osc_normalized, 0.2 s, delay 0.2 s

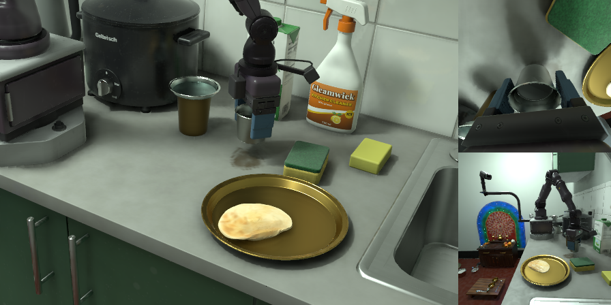R 387 196 64, 0 0 -100, 77 -64 0, 67. Camera 806 -708 552, -40 78 -49, 87 49 6

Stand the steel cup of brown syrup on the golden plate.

[0.217, -0.170, 0.030, 0.000, 0.000, 0.000, -0.21]
